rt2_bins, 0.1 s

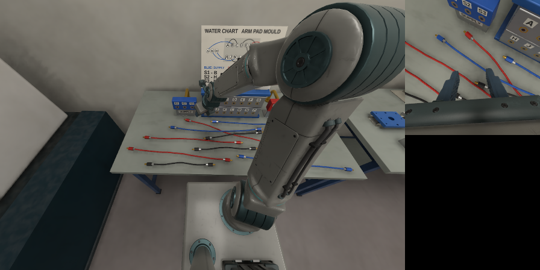R 497 154 1024, 40 26 -88, 54 -84 0, 46. Base. Head 0 55. Camera -5 150 1537, 57 0 -82, 0 -100 0

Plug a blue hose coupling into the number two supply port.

0 131 138 122 129 127 141 148 128 128 128 128 128
